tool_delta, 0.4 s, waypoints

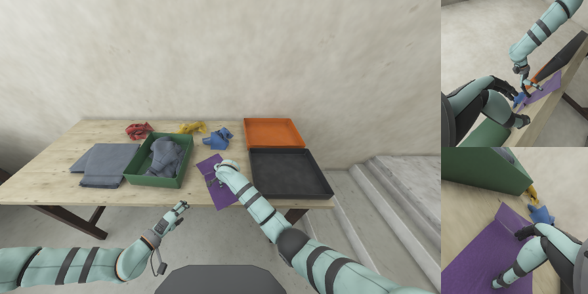R -10 617 417, 0 100 2, -27 -2 96, 81, tips 12 -11 103, 18 89 104, 3 89 105. L -138 567 223, 38 71 60, -37 71 -60, 44, tips 13 -11 105, 18 -67 106, 3 -68 105. Base. Head 0 40. Camera 1428, 0 70 71, 100 0 0

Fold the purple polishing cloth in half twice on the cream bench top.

R498504503502499519500t500500501m500500501 L500500500500500500501t500500500i500500500 B500500500
